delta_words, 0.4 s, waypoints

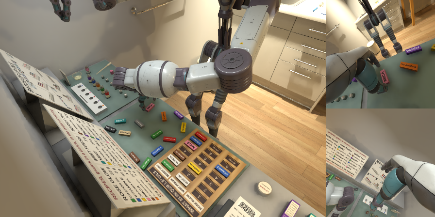R -277 235 711, 0 100 0, -71 0 -70, 119, tips 21 -13 152, 30 130 154, 6 130 155. L -106 729 759, 0 100 0, -59 0 -80, 45, tips 22 -13 153, 21 -103 154, 9 -54 93. Camera 782, -3 71 70, 100 4 0

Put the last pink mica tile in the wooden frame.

R right 0 L down 20 close 2t500498500i500502500m500500500
